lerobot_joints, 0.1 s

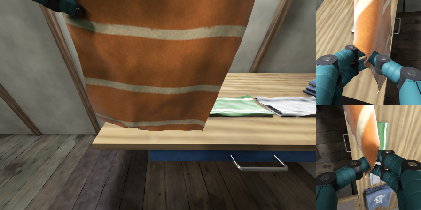R joints 151 57 -104 102 125 -88 65, 388 -110 1266, 28 -13 -95, 96 1 28, 0, tips 0 -4 143, 12 6 145, -12 6 146. L joints 41 75 -17 132 -79 51 -119, 388 118 1107, 32 -78 -53, -94 -19 -29, 0, tips 0 7 145, 12 -3 145, -12 -3 146. Torso joints 488. Base. Head 0 32. Camera 198 0 1067, 85 0 -53, 0 -100 0
{"right_j1.pos": 151.3, "right_j2.pos": 57.2, "right_j3.pos": -104.1, "right_j4.pos": 101.5, "right_j5.pos": 124.9, "right_j6.pos": -88.4, "right_j7.pos": 65.4, "right_grip.pos": 0, "right_thumb_x.pos": 0.0, "right_thumb_y.pos": -4.0, "right_thumb_z.pos": 142.8, "right_index_x.pos": 11.5, "right_index_y.pos": 6.4, "right_index_z.pos": 145.2, "right_middle_x.pos": -11.5, "right_middle_y.pos": 5.8, "right_middle_z.pos": 145.7, "left_j1.pos": 40.5, "left_j2.pos": 75.0, "left_j3.pos": -17.1, "left_j4.pos": 131.9, "left_j5.pos": -79.4, "left_j6.pos": 50.6, "left_j7.pos": -118.6, "left_grip.pos": 0, "left_thumb_x.pos": 0.0, "left_thumb_y.pos": 6.7, "left_thumb_z.pos": 144.6, "left_index_x.pos": 11.5, "left_index_y.pos": -3.2, "left_index_z.pos": 145.0, "left_middle_x.pos": -11.5, "left_middle_y.pos": -3.4, "left_middle_z.pos": 146.4, "t1.pos": 487.6, "forward.pos": 0.0, "left.pos": 0.0, "turn_left.pos": 0.0, "pan.pos": -0.1, "tilt.pos": 32.0}

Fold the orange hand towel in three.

{"right_j1.pos": 151.8, "right_j2.pos": 57.6, "right_j3.pos": -103.9, "right_j4.pos": 102.4, "right_j5.pos": 125.2, "right_j6.pos": -88.5, "right_j7.pos": 66.0, "right_grip.pos": 0, "right_thumb_x.pos": 0.0, "right_thumb_y.pos": 3.2, "right_thumb_z.pos": 139.3, "right_index_x.pos": 11.5, "right_index_y.pos": -0.4, "right_index_z.pos": 142.2, "right_middle_x.pos": -11.5, "right_middle_y.pos": -1.6, "right_middle_z.pos": 142.5, "left_j1.pos": 39.9, "left_j2.pos": 75.5, "left_j3.pos": -16.7, "left_j4.pos": 133.1, "left_j5.pos": -79.8, "left_j6.pos": 50.1, "left_j7.pos": -117.8, "left_grip.pos": 0, "left_thumb_x.pos": 0.0, "left_thumb_y.pos": -3.6, "left_thumb_z.pos": 139.4, "left_index_x.pos": 11.5, "left_index_y.pos": 2.5, "left_index_z.pos": 142.3, "left_middle_x.pos": -11.5, "left_middle_y.pos": 6.1, "left_middle_z.pos": 142.3, "t1.pos": 487.7, "forward.pos": 0.1, "left.pos": 0.0, "turn_left.pos": 0.0, "pan.pos": -0.1, "tilt.pos": 31.9}
